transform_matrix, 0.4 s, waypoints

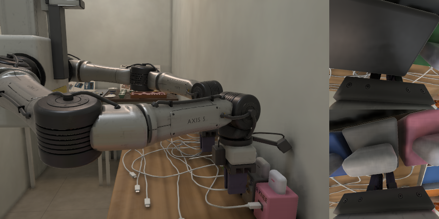R 591 -417 49, 5 0 -100, 1 -100 1, 12. L 589 -164 48, 5 0 -100, 0 -100 0, 15. Base. Camera 393 -934 333, 8 98 -21, 100 -8 1
right matrix: 0.999 0.011 0.048 0.591 0.011 -1.000 -0.005 -0.417 0.048 0.005 -0.999 0.049; gripper: 0.012
left matrix: 0.999 0.003 0.047 0.589 0.003 -1.000 0.000 -0.164 0.047 0.001 -0.999 0.048; gripper: 0.015
base: 0.000 0.000 0.000

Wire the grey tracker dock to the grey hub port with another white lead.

right matrix: 0.999 0.012 0.052 0.604 0.012 -1.000 -0.004 -0.418 0.052 0.005 -0.999 0.052; gripper: 0.000
left matrix: 0.999 0.003 0.052 0.604 0.003 -1.000 -0.001 -0.164 0.052 0.001 -0.999 0.052; gripper: 0.000
base: 0.000 0.000 0.001
